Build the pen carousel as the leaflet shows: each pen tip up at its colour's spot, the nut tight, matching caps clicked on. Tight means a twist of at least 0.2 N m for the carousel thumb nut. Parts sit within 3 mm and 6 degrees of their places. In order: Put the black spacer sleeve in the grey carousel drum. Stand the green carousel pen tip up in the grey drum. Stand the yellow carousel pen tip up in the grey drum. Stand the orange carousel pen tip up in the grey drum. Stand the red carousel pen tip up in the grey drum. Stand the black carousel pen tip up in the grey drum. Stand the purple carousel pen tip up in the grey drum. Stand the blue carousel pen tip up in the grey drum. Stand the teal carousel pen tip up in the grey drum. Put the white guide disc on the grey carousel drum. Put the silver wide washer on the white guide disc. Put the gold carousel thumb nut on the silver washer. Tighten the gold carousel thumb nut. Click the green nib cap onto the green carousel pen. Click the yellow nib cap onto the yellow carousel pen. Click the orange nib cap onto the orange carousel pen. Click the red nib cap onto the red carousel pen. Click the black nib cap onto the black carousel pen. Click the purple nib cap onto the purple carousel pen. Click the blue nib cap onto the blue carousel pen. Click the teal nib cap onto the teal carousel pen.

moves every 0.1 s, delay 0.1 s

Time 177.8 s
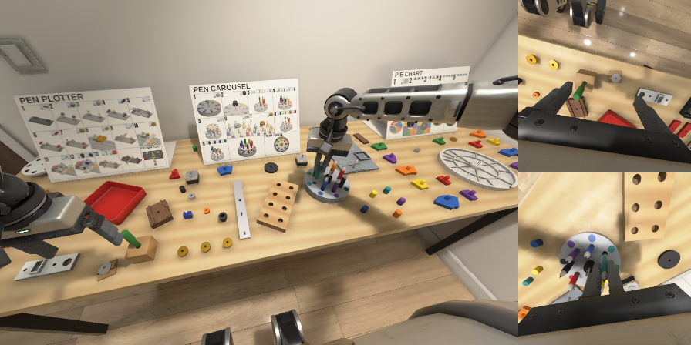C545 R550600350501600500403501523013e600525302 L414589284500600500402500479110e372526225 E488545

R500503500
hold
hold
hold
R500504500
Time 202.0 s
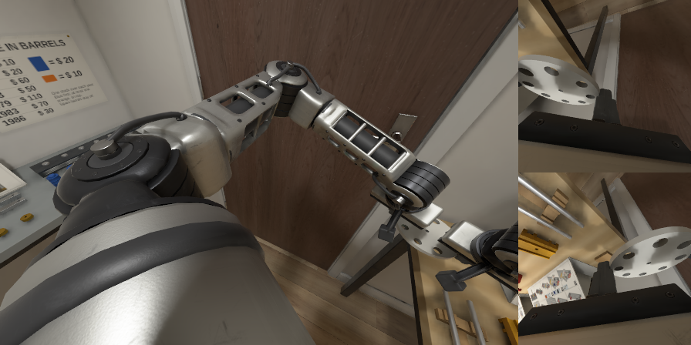C542 R609596288547583531443501582000e603524206 L589596316546583533442499581000e512527340 E558542

R456496506500488501500 L449497494499490500500
R457496506500489500500 L451497494499490500500
R459496506501489500500 L454497494499490500500
R467497505501491501500 L464497495500492500500
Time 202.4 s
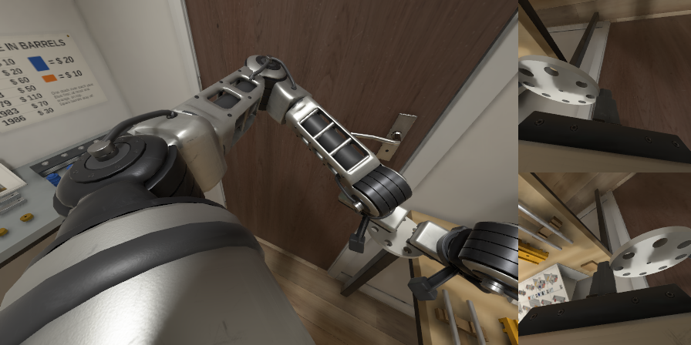C542 R592595289541583538431501572000e602522210 L567595314540583539430500571000e503525345 E558542

R476498503501494501500 L476498496500495500500
R486499502 L489499498
R494499502 L497500498
hold
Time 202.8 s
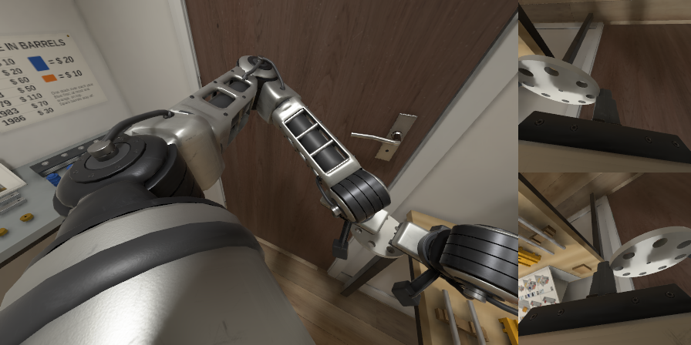C542 R584594290538583541427501568000e601522212 L558594313537583542425499567000e499526346 E558542

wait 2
B499500499
B498500498
B496500496
B495500495
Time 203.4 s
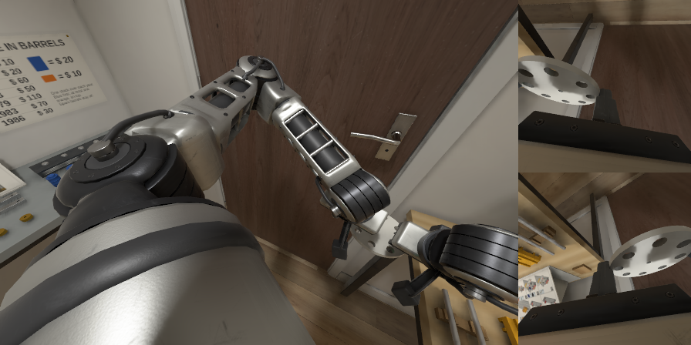C542 R584594290538583541427501568000e600522212 L558594313537583542425499567000e499526346 E558542

B493500493
B492500492
B491500491
B491500491
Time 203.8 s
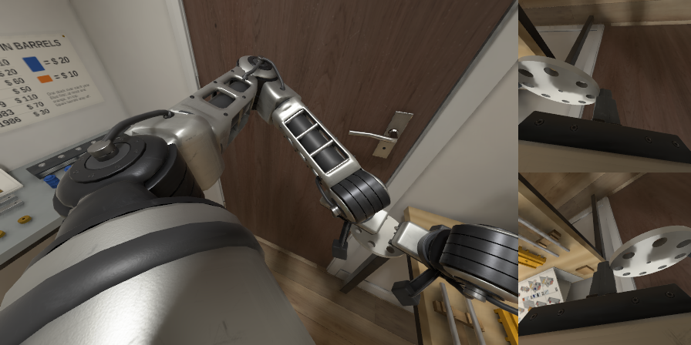C542 R584594290538583541427501568000e600522212 L558594313537583542425499567000e499526346 E558542

B490500490
B489500490
B489500490
B490500490
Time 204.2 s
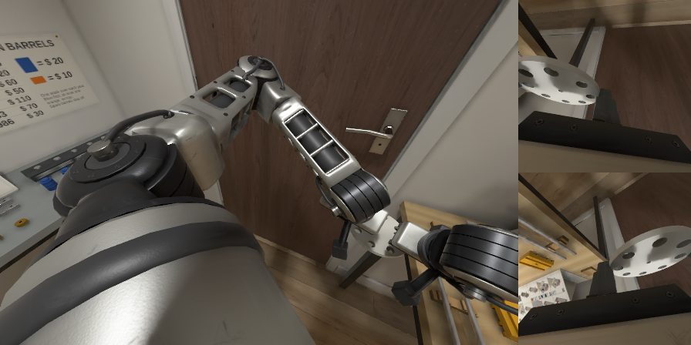C542 R584594290538583541427501568000e600522212 L558594313537583542425499567000e499526346 E558542

L502499499 B491500490
B491500491
B492500492
B493500493
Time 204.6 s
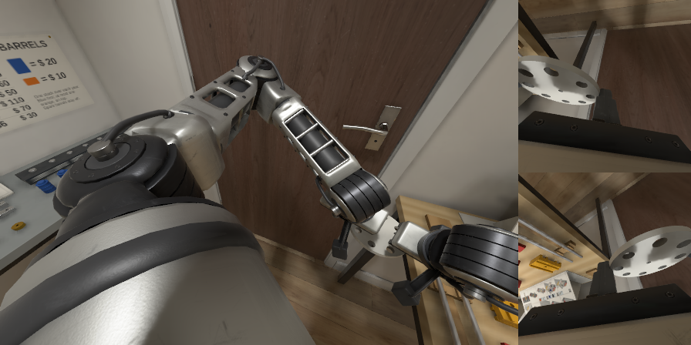C542 R584594290538583541427501568000e600522212 L558594313537583542425499567000e499526346 E558542

B494500494
B495500496
B497500497
hold
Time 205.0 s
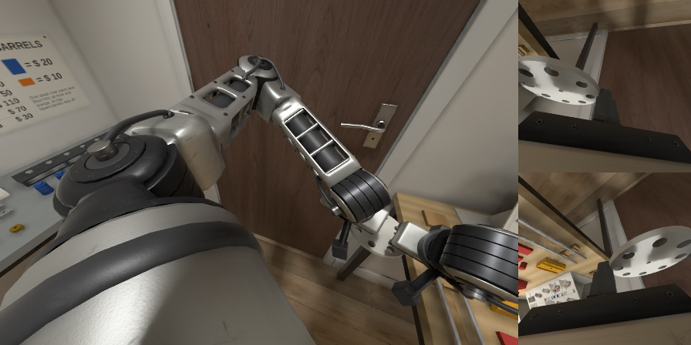C542 R584594290538583541427501568000e601522212 L558594313537583542425499567000e499526346 E558542

B499500499
B498500499
B497500497
B495500495
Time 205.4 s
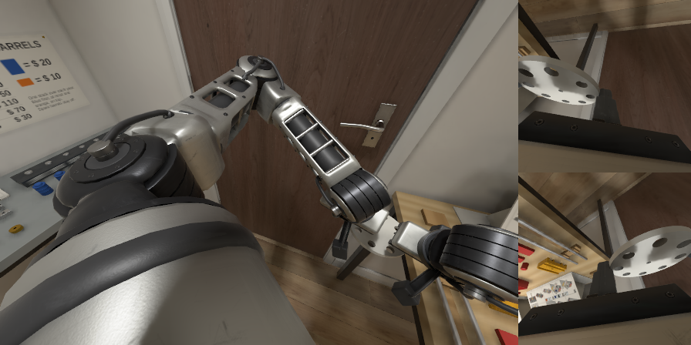C542 R584594290538583541427501568000e600522212 L558594313537583542425499567000e499526346 E558542

B493500493
B492500492
B491501491
B491501491
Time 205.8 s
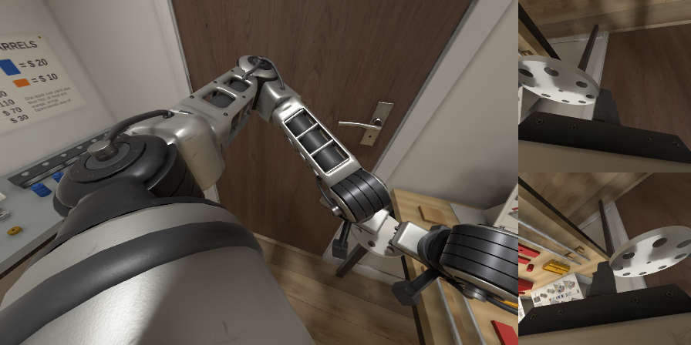C542 R584594290538583541427501568000e601522212 L558594313537583542425499567000e499526346 E558542

B490500490
B490500490
B489500490
B490500490
